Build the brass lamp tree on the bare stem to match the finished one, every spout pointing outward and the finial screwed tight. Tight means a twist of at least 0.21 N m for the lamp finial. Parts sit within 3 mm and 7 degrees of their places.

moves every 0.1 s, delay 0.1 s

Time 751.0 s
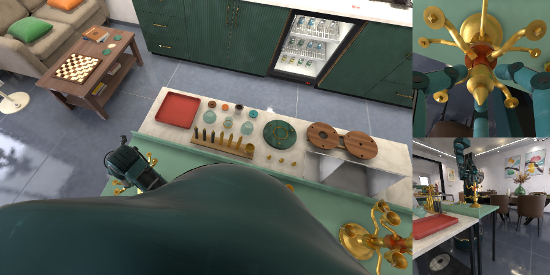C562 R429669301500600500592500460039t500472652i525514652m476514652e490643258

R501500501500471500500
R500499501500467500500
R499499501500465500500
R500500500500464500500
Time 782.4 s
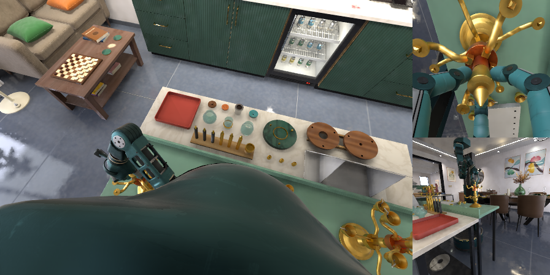C562 R429670301500600500582500558026t500478652i519511652m482510652e484641268

R500499500500523500500t500512495i485491492m514492492
R500499500500526500500t500511495m513492493
R500499499500529500500i486491492
R500499499500530500500i486492493
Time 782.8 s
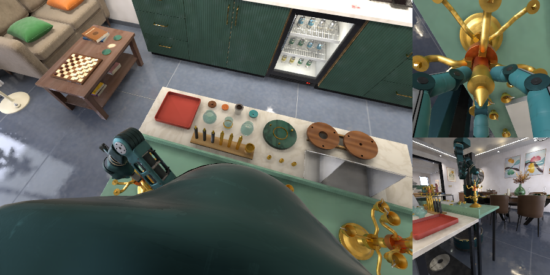C562 R429670301500600500595500531026t500478652i519511652m482510652e487642265

R501499500500530500500t500512495i485491492m515491492
R501499499500529500500t500514494i483490491m517490491
R501499499501528500500
R501499500501525500500t500512495i485491492m515492492
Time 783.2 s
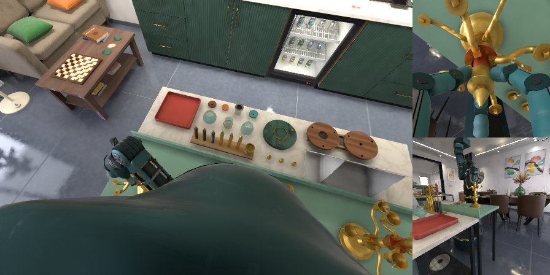C562 R429670301500600499599500489026t500478652i519511652m482510652e490643260

R501499500500521500500t500514494i483490491m516490491
R501499500500515500500t500511495i486491493m514492493
hold
R501499500501502500500t500513495i484490492m516491492
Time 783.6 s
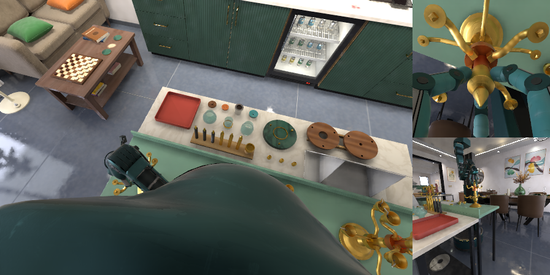C562 R429670301500600500592500460026t500478652i519511652m482510652e491643258

Rt500512495i486491493m514492493
hold
Rt500506498i493495497m507496497
Rt500501500i499500500m501500500
Rt500499500i501500500m499500500
Rt500499500i501501500m499501500
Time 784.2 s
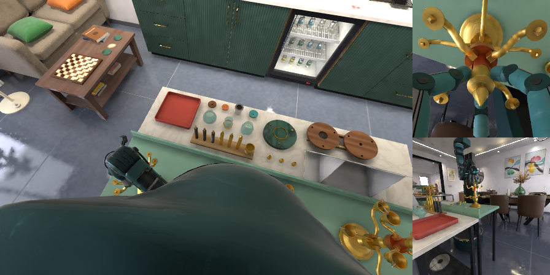C562 R429670301500600500591500458029t500477653i520511653m481511653e491644258

Rt500498499i502501499m499501499
Rt500498499i502501499m498501499
Rt500495500i504502500m495503500
Rt500497500
hold
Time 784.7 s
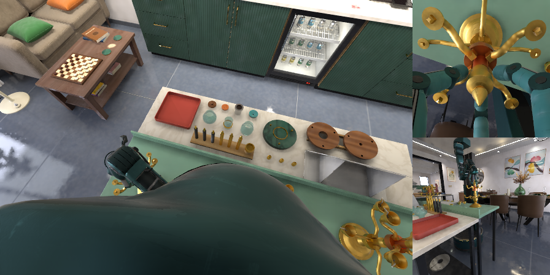C562 R429670301500600500591500458037t500472652i523513652m477513652e491643258

hold
R500500500500495500500i501501500
R500500500500487500500
R500499500499478500500
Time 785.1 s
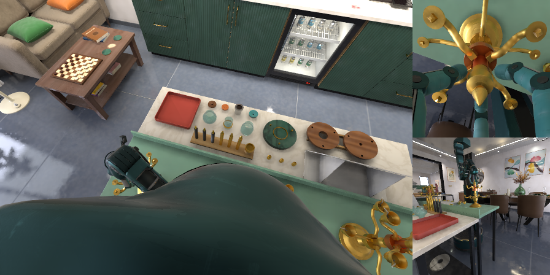C562 R429670301500600501593500463040t500471652i524514652m475514652e491643258

R500499500499471500500
R500500500500467500500
R500500500500465500500
R500500500500464500500
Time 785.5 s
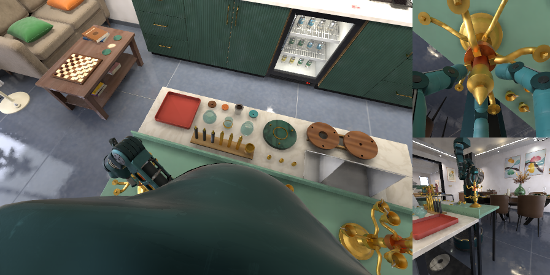C562 R429670301500600500600500504041t500471652i525514652m475514652e489643261

R500500500500465500500
R500500501499469500500
R500500501499473500500
R500500500500481500500
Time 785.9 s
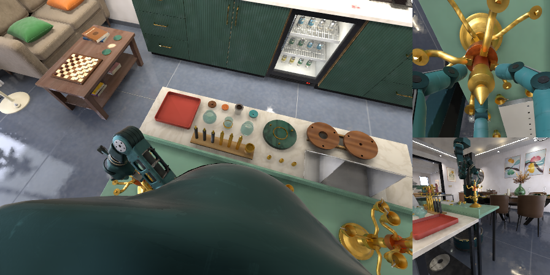C562 R429669301500600500587500549041t500471652i525514652m475514652e486641266

R500500500500491500500
hold
hold
hold
Rt500504500i496498500m504498500
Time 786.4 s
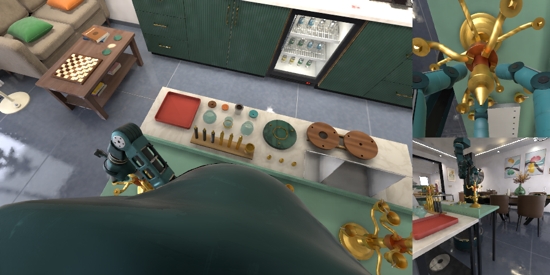C562 R429670301500600500580500559041t500471652i525514652m475514652e484640268

hold
Rt500504500i496498500m504497500
Rt500504500i496498500m504497500
Rt500504500i496498500m504497500
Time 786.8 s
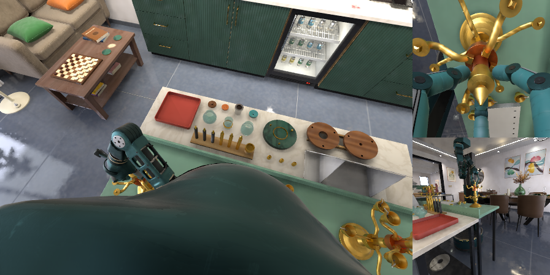C562 R429670301500600500581500559032t500475652i521512652m479512652e484640268

Rt500499500i499500500m504497500
R501500500500504500500t500501499i498499499m501499499
R500500500500511500500t500507497i491495496m508495496
R500500500500518500500t500514495i484490492m515491492
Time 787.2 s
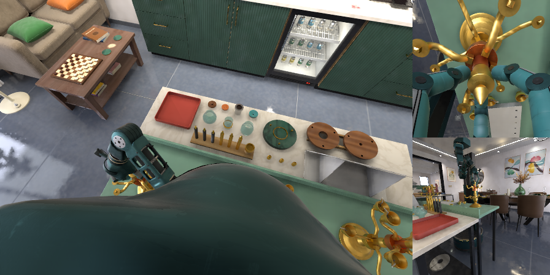C562 R429670301500600500583500556029t500476652i520512653m481511653e484640268

R500500499500523500500m514492493
R500500500500526500500i486491493
R501500500500528500500t500511495
R501500500500530500500
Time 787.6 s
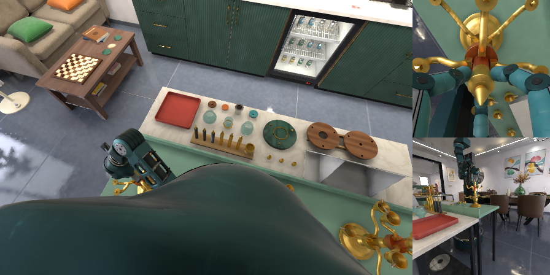C562 R429670301500600499597500526027t500478652i519511652m482510652e487642265

R501500500500530500500
R500500500501529500500t500513495i484490492m515491492
R500500500501528500500t500512495i486491493m513492493
R501500500500525500500
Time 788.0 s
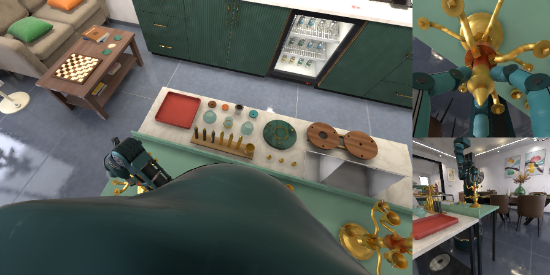C562 R429670301500600500599500484026t500478652i519511652m482510652e490643260

R501500500500521500500i486491493
R500500500500515500500i485491492m514491492
Ri486491493m513492493
Ri486491493m513492493
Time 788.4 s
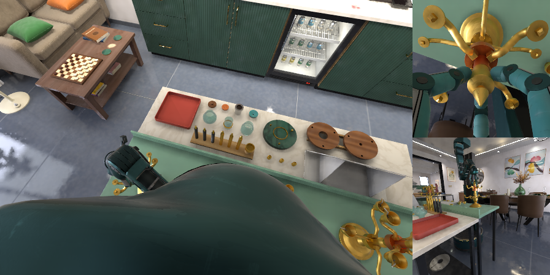C562 R429670301500600500591500458026t500478652i519511652m482510652e491644258

Ri486491493m513492493
hold
Rt500506498i493495497m507496497
Rt500499500i499500500m501500500
Ri501500500m499500500
Rt500499500i501501500m499501500
Rt500498500i502501500m498501500
Rt500498500i502501500m498501500
Rt500496500i504502500m495503500
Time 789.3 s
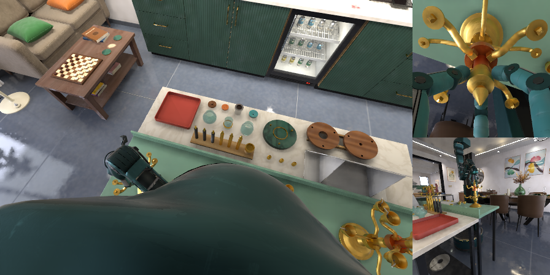C562 R429670301500600500591500459031t500475652i521512653m480512653e491643258

Rt500497500
hold
hold
R500499500500496500500
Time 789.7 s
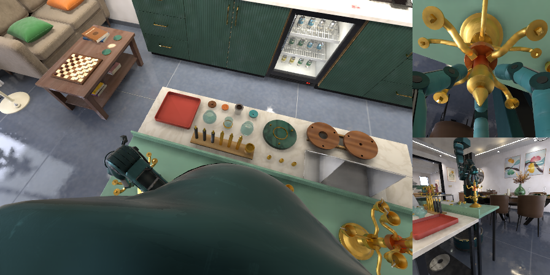C562 R429670301500600500591500459040t500471652i524514653m476514653e491643258

R500500500500487500500
R501500500500478500500
R501500500500471500500
R500499500500467500500
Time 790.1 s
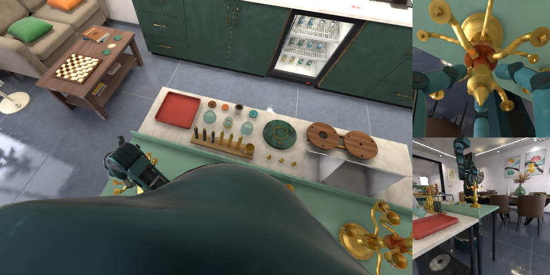C562 R429670301500600500597500474041t500471652i525514653m475514653e490643259

R500500501500465500500
R500500501500465500500
R500500500500465500500
R500499500500468500500
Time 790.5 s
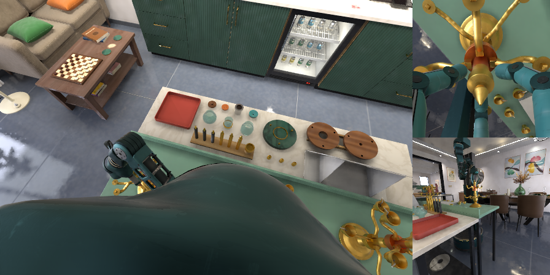C562 R429670301500600500597500523041t500471652i525514653m475514653e488642263

R500500500499473500500
R499500500499482500500
R499500500500491500500
R500500500
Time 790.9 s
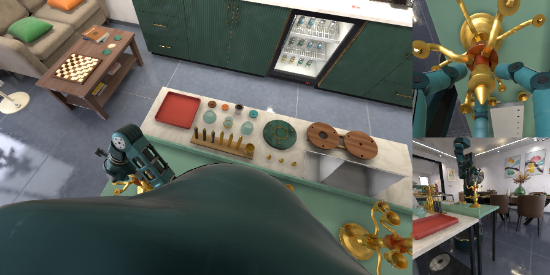C562 R428670301499600500582501558041t500471652i525514653m475514653e484641268

hold
hold
Rt500505500i495497500m505497500
hold
Rt500505500i495497500m505497500
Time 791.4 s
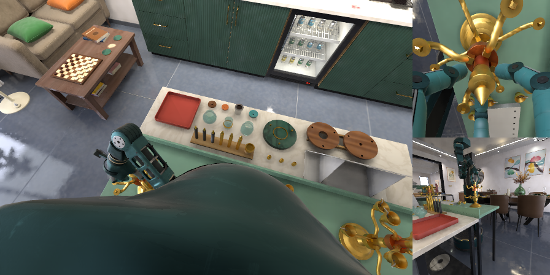C562 R428670301500600500580500559038t500472652i524514653m476514653e484640268

Rt500505500i495497500m505497500
Rt500505500i499500500m505497500
Rt500503499i495497498m504498498
Rt500508496i488493494m511494494
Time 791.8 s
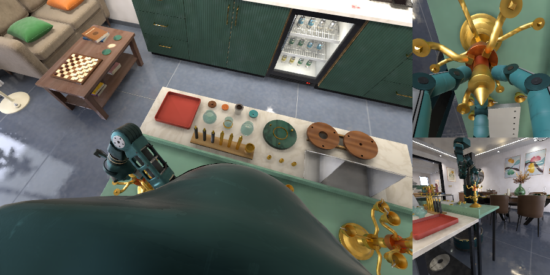C562 R428669301500600500581500559029t500478653i521512654m481511653e484640268

Rt500512494i483490491m515491491
R500500500500504500500t500511495
R500499500500511500500m514492493
R500499500500518500500
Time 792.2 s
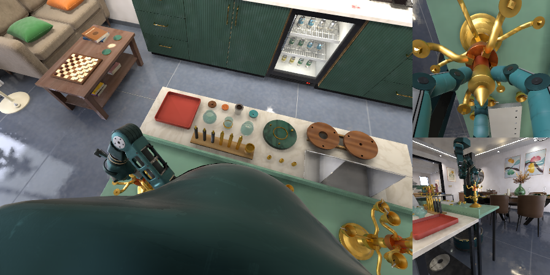C562 R429670301500600500583500556026t500478652i519511652m482510652e484641268

R501499500500523500500
R501499500500526500500
R501499500500529500500
R501499500500530500500t500512494i483490491m516491491
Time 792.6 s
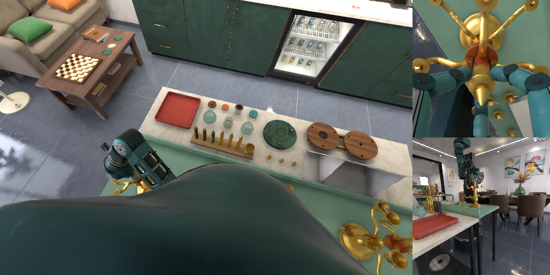C562 R429670301500600500598500521026t500478652i519511652m482510652e488642263

R501499500500530500500t500511495i485491492m514492493
R501499500500529500500t500512495i484491492m515492492
R501499500501528500500t500513494i482489491m517491491
R501499500501525500500t500512495i484491492m515492492
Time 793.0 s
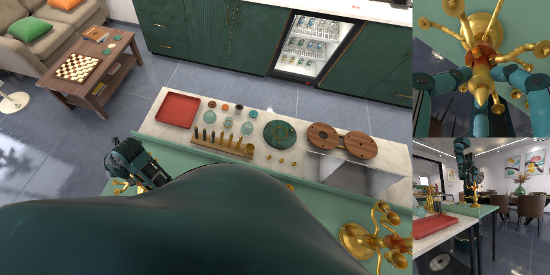C562 R429670301500600499599500484026t500478652i519511652m482510652e490643260

R501499500500521500500t500513494i482489491m517491491
R501499500500515500500t500512495i484491492m515492492
Rt500511495i485491493m514492493
Rt500513495i483490492m516491492
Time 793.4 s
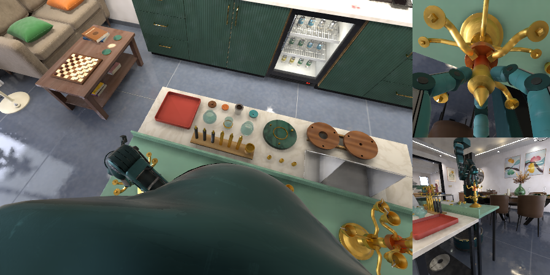C562 R429670301500600500591500459026t500478652i519511652m482510652e491643258

Rt500514494i481489490m518490490
R501499500500500500500t500516493i479488489m520489489
Rt500508497i489494495m510494495
Rt500499500i500500501m500500501
Ri501501500m499500500
Rt500499500i501501500m499501500
R501500500t500499499i502501499m499501499
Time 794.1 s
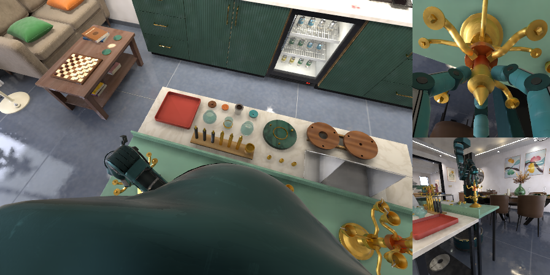C562 R429670301500600500591500458030t500476653i520512653m480511653e491643258

Rt500498499i502501499m498501499
Rt500495500i504502500m495503500
Rt500495500
Rt500498500
hold
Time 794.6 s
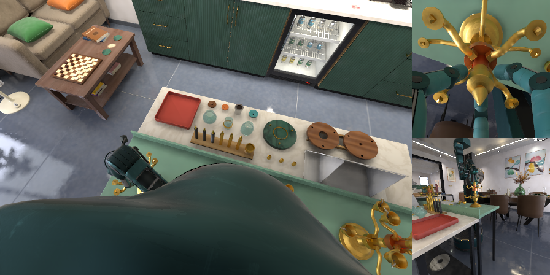C562 R429670301500600500591500458039t500471652i524514653m476514652e491643258

R500500500500495500500
R500500500500487500500
R500500500500478500500
R500500500500471500500
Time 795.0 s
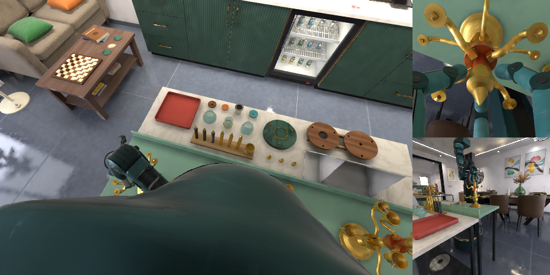C562 R429670301500600500594500466040t500471652i524514653m475514653e490643258

R500500500500467500500
R500500500500465500500
R500500501500464500500
R500500500499466500500
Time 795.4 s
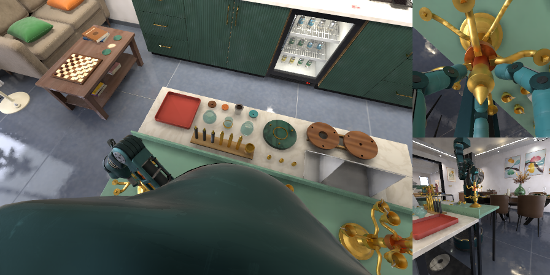C562 R429670301500600500599500510040t500471652i524514653m475514653e488643262

R500500501499469500500
R500500501500473500500
R500500501500481500500
R500500500500491500500
